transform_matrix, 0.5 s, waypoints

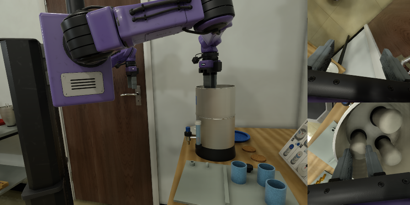R 551 -80 309, 1 0 -100, 95 33 0, 29. L 325 385 313, 0 0 -100, 0 100 0, 94. Base. Camera 47 -699 398, 35 92 -17, 93 -37 -6
right matrix: -0.326 0.945 0.005 0.551 0.945 0.326 -0.003 -0.080 -0.005 0.004 -1.000 0.309; gripper: 0.029
left matrix: -1.000 0.002 -0.002 0.325 0.002 1.000 -0.002 0.385 0.002 -0.002 -1.000 0.313; gripper: 0.094
base: 0.000 0.000 0.000

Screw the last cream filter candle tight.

right matrix: 0.859 0.512 0.005 0.551 0.512 -0.859 -0.002 -0.080 0.003 0.004 -1.000 0.302; gripper: 0.027
left matrix: -1.000 0.002 -0.003 0.326 0.002 1.000 -0.002 0.385 0.003 -0.002 -1.000 0.312
